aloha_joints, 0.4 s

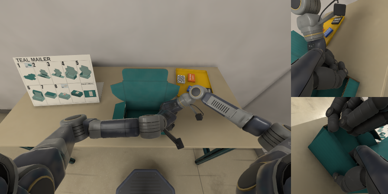R joints 53 61 -97 85 100 -63 -83, 438 -121 878, 12 8 -99, -24 97 5, 2, tips 18 42 122, 19 61 125, 4 58 124, -12 55 122, -28 58 109. L joints 11 48 -89 110 18 -78 51, 350 -109 940, 5 -4 -100, -75 66 -7, 0, tips 35 -65 102, 21 -42 64, 5 -41 64, -10 -37 59, -22 -37 55. Torso joints 636. Base. Head 0 52. Camera 109 -1 1491, 61 0 -79, 0 -100 0
[0.198, 0.830, -1.552, 1.922, 0.311, -1.361, 0.887, 0.00, 0.035, -0.065, 0.102, 0.021, -0.042, 0.064, 0.005, -0.041, 0.064, -0.010, -0.037, 0.059, -0.022, -0.037, 0.055, 0.930, 1.071, -1.698, 1.490, 1.744, -1.100, -1.444, 0.02, 0.018, 0.042, 0.122, 0.019, 0.061, 0.125, 0.004, 0.058, 0.124, -0.012, 0.055, 0.122, -0.028, 0.058, 0.109, 0.636, 0.000, 0.000, 0.000, 0.000, 0.907]

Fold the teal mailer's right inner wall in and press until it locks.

[0.220, 0.785, -1.601, 1.908, 0.252, -1.332, 0.903, 0.00, 0.035, -0.065, 0.102, 0.021, -0.042, 0.063, 0.005, -0.040, 0.065, -0.010, -0.037, 0.058, -0.022, -0.037, 0.055, 0.931, 1.071, -1.699, 1.490, 1.743, -1.099, -1.444, 0.01, 0.017, 0.066, 0.110, 0.020, 0.041, 0.117, 0.005, 0.052, 0.121, -0.012, 0.053, 0.121, -0.027, 0.058, 0.109, 0.636, 0.000, 0.000, 0.000, 0.000, 0.906]
